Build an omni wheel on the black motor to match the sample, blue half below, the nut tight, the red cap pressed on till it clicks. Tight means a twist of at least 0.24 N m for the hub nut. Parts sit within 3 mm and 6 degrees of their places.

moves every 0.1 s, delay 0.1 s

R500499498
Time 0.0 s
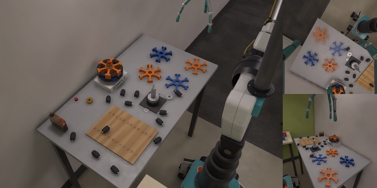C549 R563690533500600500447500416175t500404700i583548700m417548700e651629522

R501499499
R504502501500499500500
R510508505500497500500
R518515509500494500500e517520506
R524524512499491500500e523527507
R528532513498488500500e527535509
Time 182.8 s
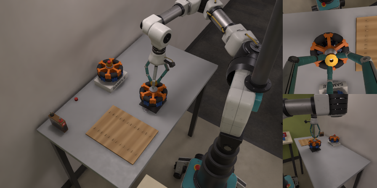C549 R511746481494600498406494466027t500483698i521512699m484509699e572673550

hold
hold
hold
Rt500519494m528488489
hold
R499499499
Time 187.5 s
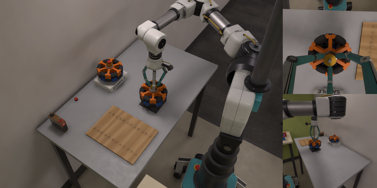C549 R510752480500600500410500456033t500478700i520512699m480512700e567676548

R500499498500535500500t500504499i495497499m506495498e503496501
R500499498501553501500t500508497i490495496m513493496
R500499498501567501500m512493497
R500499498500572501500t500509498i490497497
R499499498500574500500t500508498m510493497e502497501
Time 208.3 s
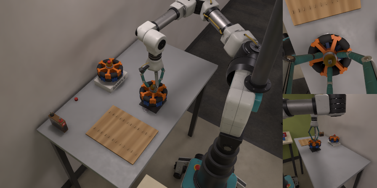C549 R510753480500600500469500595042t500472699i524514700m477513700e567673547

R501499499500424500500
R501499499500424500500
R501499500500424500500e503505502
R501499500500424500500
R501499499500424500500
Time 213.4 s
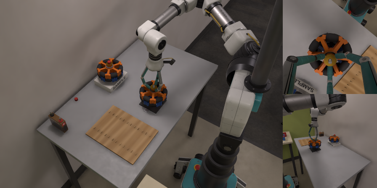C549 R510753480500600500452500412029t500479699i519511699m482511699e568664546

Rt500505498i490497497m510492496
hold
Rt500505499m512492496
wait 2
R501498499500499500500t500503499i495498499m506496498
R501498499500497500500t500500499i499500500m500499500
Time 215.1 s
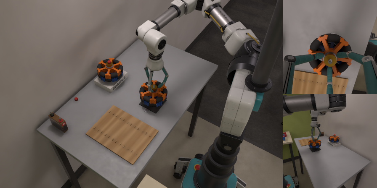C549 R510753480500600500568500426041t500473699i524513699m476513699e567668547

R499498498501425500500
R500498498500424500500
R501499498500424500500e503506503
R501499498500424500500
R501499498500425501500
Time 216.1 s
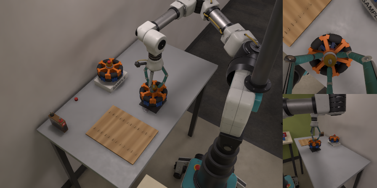C549 R510753480500600500522500597042t500473700i524514700m476513699e567672547

R501499499500424500500
R501499499500424500500
R501499499500425500500
R501499499500425500500e504505503
R501499499500424500500
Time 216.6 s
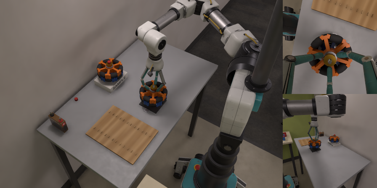C549 R510753480500600500424500565042t500473700i524514700m476513699e567675548

R501499498500424500500
R501499499501424500500e502505502
R500499499500428500500
R501499499500448500500
R501498499500472500500
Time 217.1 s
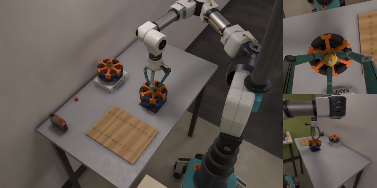C549 R511753480500600500406500465042t500473700i524514700m476513699e567676548

R501499499
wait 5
R500499498
hold
hold
R501499498500501500500t500505500i495497500m504499501
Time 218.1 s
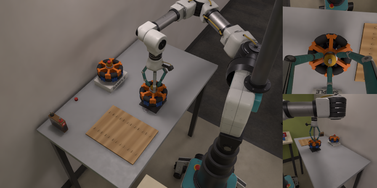C549 R510753480500600500413500452042t500473700i524514700m476513699e567677548

R501499499500503500500
R501499499500505500500t500505500i495497500m504498500
R500499499500507500500t500505500i495497500m505497500
R500499498500510500500t500505500i499500500m505497500
R500499498500517500500t500506498i492496497m507495498e502496500
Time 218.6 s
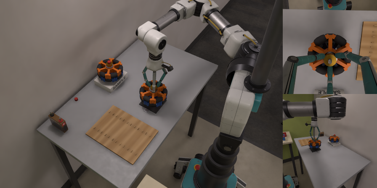C549 R511753480500600500410500457032t500479700i520511700m480512700e567677548

R500500498500534500500t500517494i477488491m520487491
R500500498500552500500t500522492i471484488m526483488
R500499498500564500500i473484489
R500499498500570500500t500521492e503496501
R500499498500571500500
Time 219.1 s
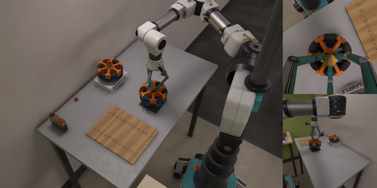C549 R511753480500600500401500516028t500480699i518511699m482511699e567676548

R500499498501572500500
R500499498501572500500
R500499498500572500500e503496501
R499498498500572501500
R499498498500568501500t500523492i471481487m528480487
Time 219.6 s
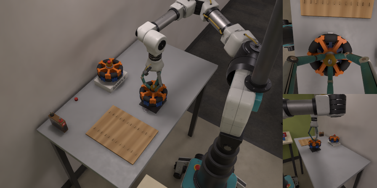C549 R510753480500600500463500593028t500480699i517511699m482512699e566674547

R499498498500549500500t500522493i473482488m526481488
R499499498500527500500
Rt500525491i470480486m530479486
Rt500528489i466478483m533477483
Rt500529489i465477482m535476482
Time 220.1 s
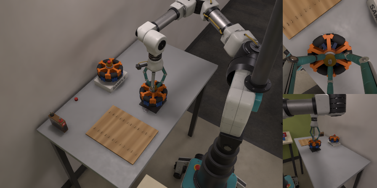C549 R510753480500600500516500599028t500481699i517511699m482512699e566673547

Ri465476482
R500498498500506500500
R499498498500519501500
R499498498500530501500e503498501
R499498498500537501500
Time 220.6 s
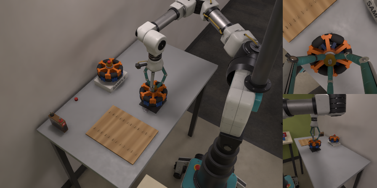C549 R510753480500600500527500596028t500481698i517511699m483512699e566673547

R499498499500540500500
R499498499500541500500
R499498499500541500500e504496501
R499498499500540501500i466475482m534475482
R499498499500540501500
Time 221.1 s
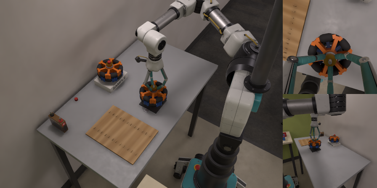C549 R510753480500600500575500566028t500481698i517511699m483512699e566672547

R499499499500540501500
R499499499500541500500
R499498499500541500500e503496501
R499498499500541500500
R499498499500540501500m533474482
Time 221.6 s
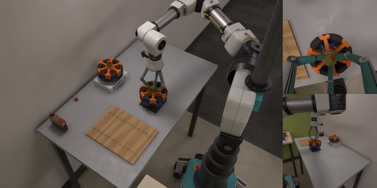C549 R510753480500600500599500515028t500481698i518510699m483512699e567671547

R499498500500540501500
R499498500500540501500i464477482m532472482
R499498500500541500500
R499498500500541500500
R499498500500541500500e503496502
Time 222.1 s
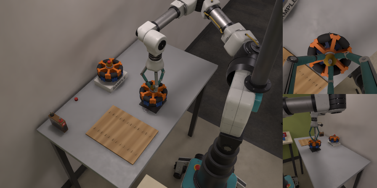C549 R510753480500600500591500458028t500480698i519509699m484512699e567669547

R500498500501541500500i463479482m530471482
R500498500501541500500
R500499500500541500500i462480482m528469482
R500498500500537501500
R501498501500529501500i461482482m527468483
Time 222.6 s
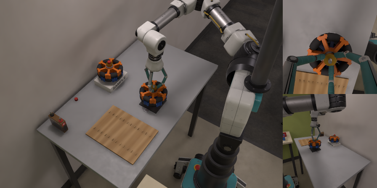C549 R510753480500600500554500416028t500480699i520507699m485513698e567668546

R501498501500521500500
R502499500500516500500i458484481m529479485
R502499500500514500500e503496500
R502499500501514500500m530482485
R501499499500500500500
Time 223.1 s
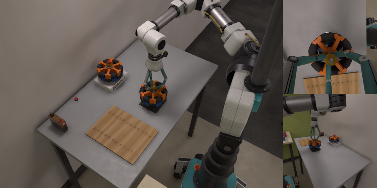C549 R510753480500600500528500404027t500482698i522507699m483505698e567667547

hold
Ri456485481m530481485
hold
Rt501527490m531483486
hold
R501499498500506500500t501527490m532484486
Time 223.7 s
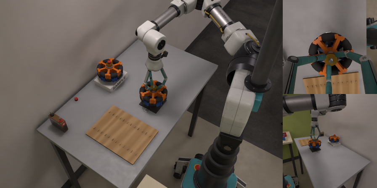C549 R510753480500600499530500405026t500482698i522508699m484506698e567667547

R501499498500515500500
R502499498500523500500
R502499498500528500500t501526490i455485481m531484486
R503499498500529500500t501526490i453488481m530482486
R503499497500529500500t501526490i451490480m528480486
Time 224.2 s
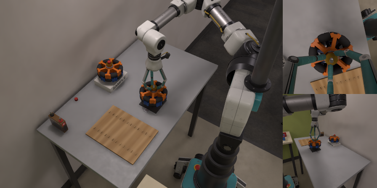C549 R509753480499600499506499400027t500482698i525505699m487510698e567667546

R504499497500524500500t501526490i450492480m527479486
Rt502526490i450493480
Rt502526490i449494480
Rt502526490m526478486
Rt502525491i448495480
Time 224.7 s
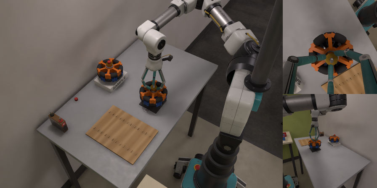C549 R509753481499600500482499402027t500483698i525505699m487510698e568666547

Rt502525491m526477486
R501499498500500500500t502525491i448496479
Rt502525491
Rt502524491i448496479m527477486
Rt502524491i447496479
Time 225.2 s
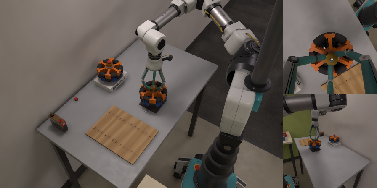C549 R509753481499600500483499401027t500483698i524507699m486510698e568666547

R500499498500500500500t502523491
Rt502523491
Rt502523491i447497478m527476485
Rt502523492
Rt502520493i451491480m526480487
Rt501509497i479494494m512490495
Rt500499500i500499500m500500501
Rt500499500i500501500m499500500
R501499499t500499500i500502500m498501500
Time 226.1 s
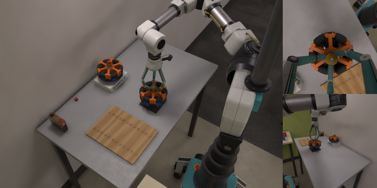C549 R509753481499600499484499401030t500481698i526506700m485510699e568666547

Rt500499500i500503500m498501500
R501499499t500497500i502503500m497502500
hold
Rm498501500
Rt500497501i498501500m496501501
Rt500496501i496502500m496501501
Ri496502500m496501501
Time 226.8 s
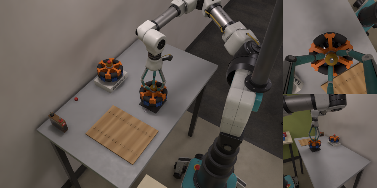C549 R509753481499600499483499401038t500477698i528511700m481513699e568666547

hold
Rt500499500i498501500
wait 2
R501486497500502500500t500496500i501503499m496502499
R502473495501503500500t500490500i507506499m491505500
R502458495t500489500i509507499m490505500
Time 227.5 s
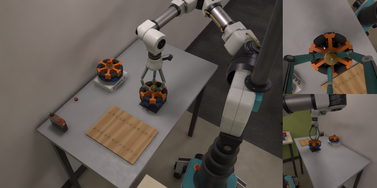C549 R509752481499600499482499402046t500471699i525515699m475515699e568666547

R502455496i507504500
R501465498i503501500
hold
R501493499
hold
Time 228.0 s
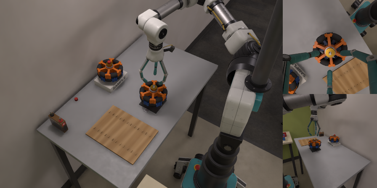C549 R510738480499600500481500402064t500461699i533520699m467519699e569660546

hold
hold
B499501504
B498504516
B495507534
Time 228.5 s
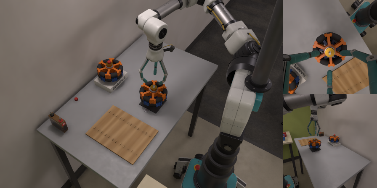C549 R510738479499600500482500402064t500461699i533519699m467519699e569660545

B492511550
B490513562
B489514568
B489514569
B490513564
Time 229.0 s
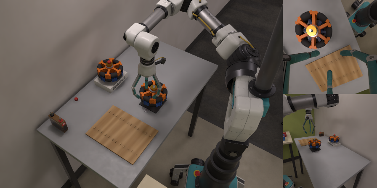C549 R500738453500600500502500400064t500461699i533519699m467519699e546660531

R502499500500500500500 B492511553
B494507538
B497504520
hold
hold
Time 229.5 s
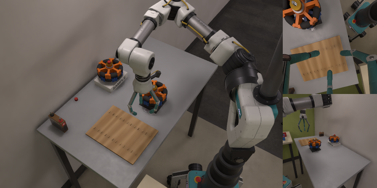C549 R496738433500600500516500401064t500461699i533519699m467519699e529660516

hold
hold
R500499497
hold
hold
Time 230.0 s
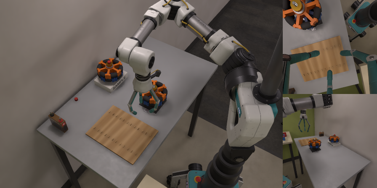C549 R496738434500600500516500401064t500461699i533519699m467519699e529660516

hold
R491500504500489500500t500501500m501500500
R481502510499478500500t500504500i496498500m504498500
R473505515499467499500
R470508517499462499500t500504500i496498500m504498500
